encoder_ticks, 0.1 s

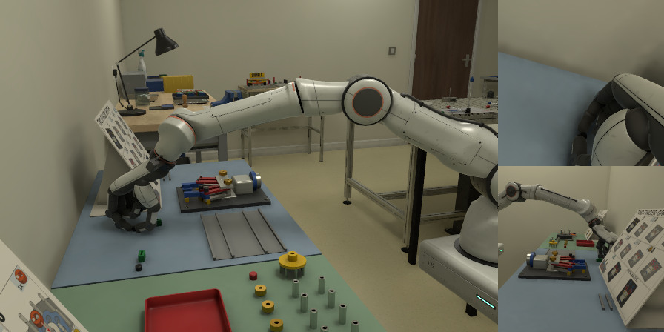R joints 23 55 50 -21 45 6, 847 -336 818, 1 1 -100, 82 -57 0, 0, tips 24 50 155, 26 81 156, 9 62 105, -14 57 94, -30 55 84. Torso joints 387. Base. Camera 853 691 1264, -28 -92 -28, -96 29 -2
2310,2672,2619,1804,2560,2112,0,24,50,155,26,81,156,9,62,105,-14,57,94,-30,55,84,387,0,0,2048

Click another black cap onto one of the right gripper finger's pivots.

2310,2673,2619,1803,2560,2113,0,25,56,152,27,76,153,9,62,100,-14,57,90,-29,55,80,387,0,0,2048
